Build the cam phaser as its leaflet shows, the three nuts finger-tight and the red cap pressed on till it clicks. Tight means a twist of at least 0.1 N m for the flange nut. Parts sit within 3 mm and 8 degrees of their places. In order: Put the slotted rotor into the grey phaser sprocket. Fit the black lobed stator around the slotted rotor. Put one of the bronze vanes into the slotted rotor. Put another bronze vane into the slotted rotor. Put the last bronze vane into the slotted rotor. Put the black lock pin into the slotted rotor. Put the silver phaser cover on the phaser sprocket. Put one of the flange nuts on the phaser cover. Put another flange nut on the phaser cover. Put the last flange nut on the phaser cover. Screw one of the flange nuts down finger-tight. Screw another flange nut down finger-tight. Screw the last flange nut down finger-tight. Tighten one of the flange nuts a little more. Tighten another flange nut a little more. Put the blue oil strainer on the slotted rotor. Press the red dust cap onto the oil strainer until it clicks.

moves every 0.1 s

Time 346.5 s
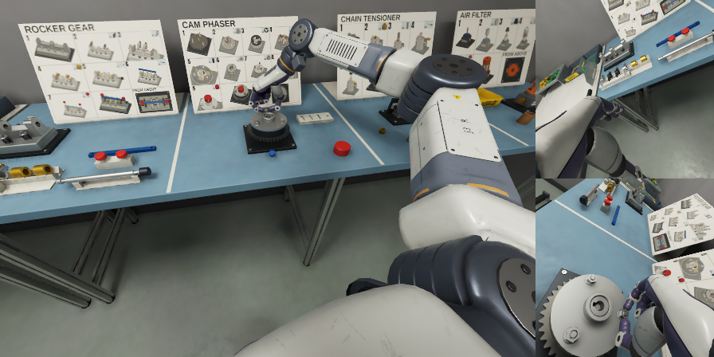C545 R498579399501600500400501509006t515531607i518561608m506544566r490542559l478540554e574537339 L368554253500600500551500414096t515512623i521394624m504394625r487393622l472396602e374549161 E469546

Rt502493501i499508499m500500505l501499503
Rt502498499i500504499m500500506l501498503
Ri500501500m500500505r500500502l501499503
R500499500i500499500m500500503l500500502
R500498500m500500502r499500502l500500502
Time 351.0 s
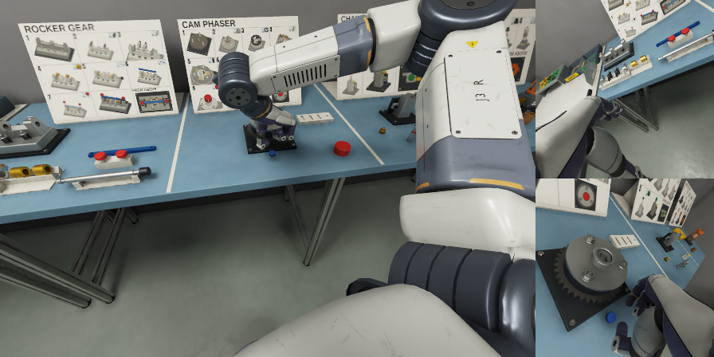C545 R503583363499600500576500565015t517526606i517568607m506544574r490540566l478539560e562514335 L368554253500600500551500414096t515512623i521394624m504394625r487393622l472396602e374549161 E469546

R500518503
R501522502
R501521501
R500517501
R500512500
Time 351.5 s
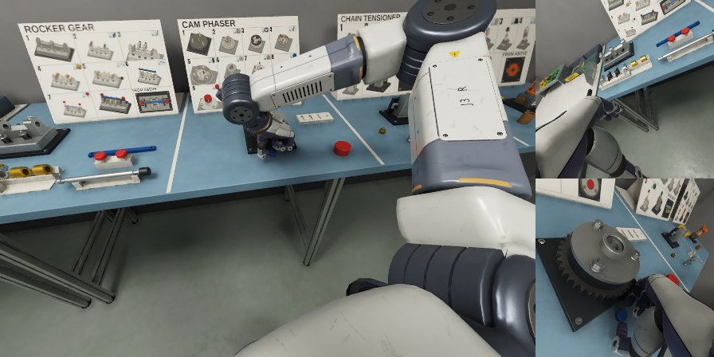C545 R503592364499600500576501565015t517526606i517568607m506544574r490540566l478539560e561518337 L368554253500600500551500414096t515512623i521394624m504394625r487393622l472396602e374549161 E469546

R500506500
hold
hold
hold
Rt500505500i500495500
hold
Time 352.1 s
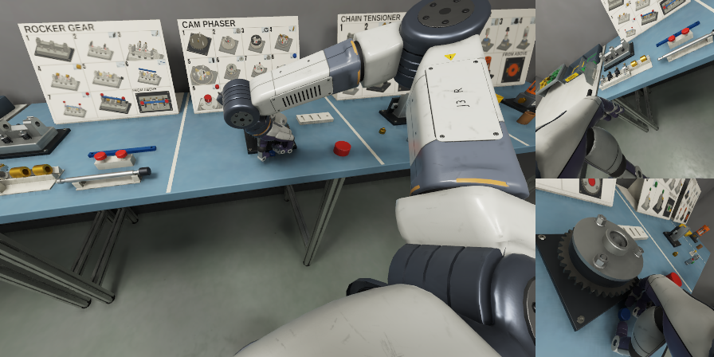C545 R503594364499600500576500565012t517528606i517566608m506544574r490540566l478539560e561519337 L368554253500600500551500414096t515512623i521394624m504394625r487393622l472396602e374549161 E469546

hold
Ri500495500
hold
Rt500498500i500499500
Rt500500499i500499499m500500499r500500499l500500499
Rt501502499i501498498m500500497r500500497l501500497
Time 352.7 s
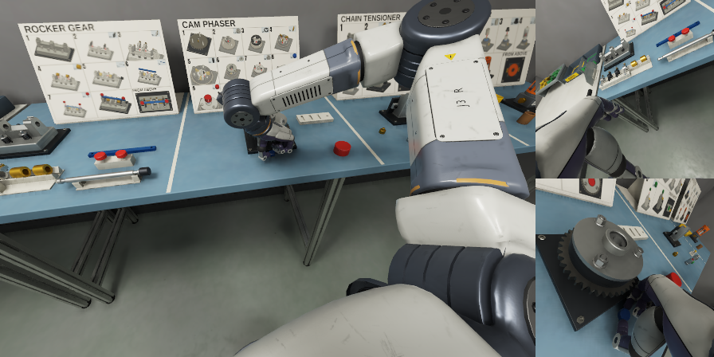C545 R503594364499600500576500565008t517529606i518562608m506544574r490540566l478539560e561519337 L368554253500600500551500414096t515512623i521394624m504394625r487393622l472396602e374549161 E469546

R500496500
R500487500t501503499i501496499m500500497r500500497
R500476500m500500497r500500497l501501497e502488494
R500465500i500496499m500500497e503484491
R499457501t499503499i500495498m500500497r500500497e504483490
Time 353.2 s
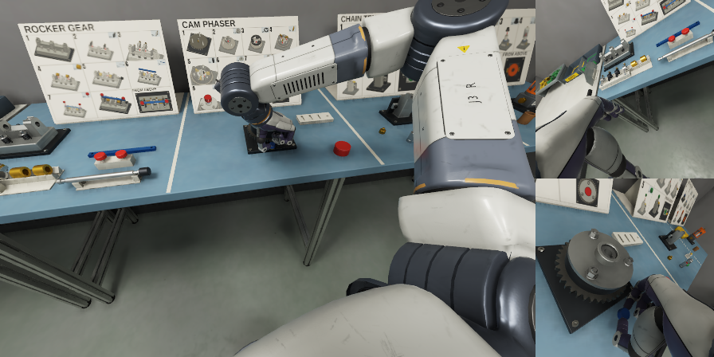C545 R503585364499600500576500565006t518532606i518561608m506544569r490540561l479540555e562515335 L368554253500600500551500414096t515512623i521394624m504394625r487393622l472396602e374549161 E469546

R499453504m500500497r500501498l500501498e504483490
R498457515m500500497r500501498
R497470530
R496484540
R495496542m500501499r500501499l500501499
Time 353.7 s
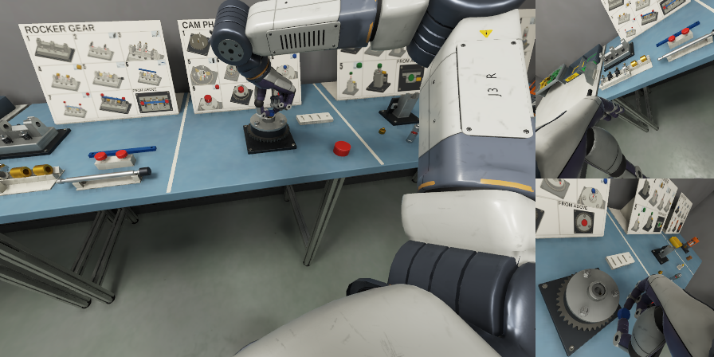C545 R501567374499600500576501565006t517532606i518561608m506544565r490541559l479541553e561510333 L368554253500600500551500414096t515512623i521394624m504394625r487393622l472396602e374549161 E469546

R496504536
R497510528e487505505
R498513518
R499513509500500500500
R500511503
